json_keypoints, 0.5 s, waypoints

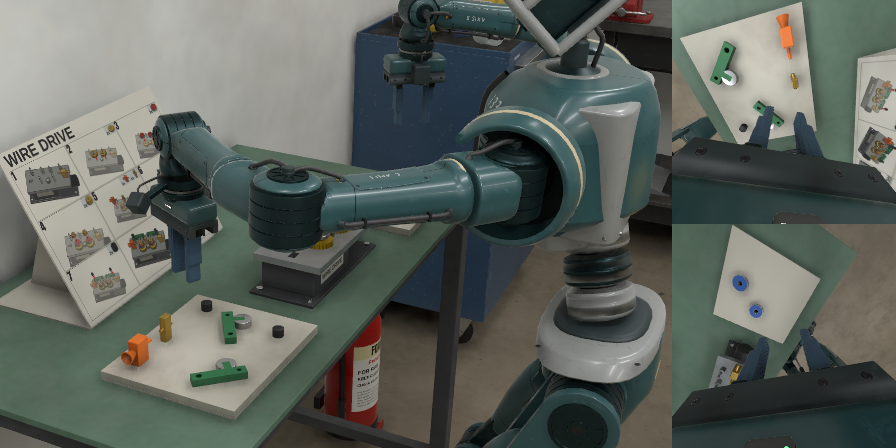R 387 -332 186, 0 0 -100, -77 -64 0, 45. L 501 300 117, 0 0 -100, 90 -44 0, 30. Base. Camera -234 1415 791, 37 -83 -41, -91 -42 3
{"right": {"points": [386.9, -332.4, 306.3, 411.6, -311.2, 186.4, 362.0, -352.5, 186.2]}, "left": {"points": [500.8, 300.5, 237.0, 523.1, 289.4, 117.0, 478.5, 311.3, 117.0]}, "base": [0.0, 0.0, 0.000]}

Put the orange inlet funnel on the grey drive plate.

{"right": {"points": [386.9, -332.3, 306.2, 411.5, -311.2, 186.3, 361.9, -352.4, 186.1]}, "left": {"points": [526.1, 386.9, 208.4, 556.0, 385.8, 88.4, 496.3, 387.9, 88.4]}}
